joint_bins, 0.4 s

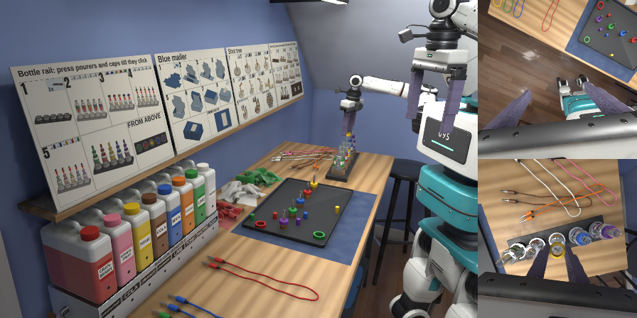R joints 79 125 -71 95 95 -95 26, 150 -685 1062, 5 -7 -100, -83 -56 0, 36. L joints 148 34 -98 88 -41 115 -118, 331 173 1337, 0 0 -100, 0 -100 0, 128. Torso joints 405. Base. Camera 886 967 1548, -11 -93 -34, -99 12 0

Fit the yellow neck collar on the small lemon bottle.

130 130 116 133 127 138 129 55 128 128 128 128 128 128 128 255 128 128 128 128
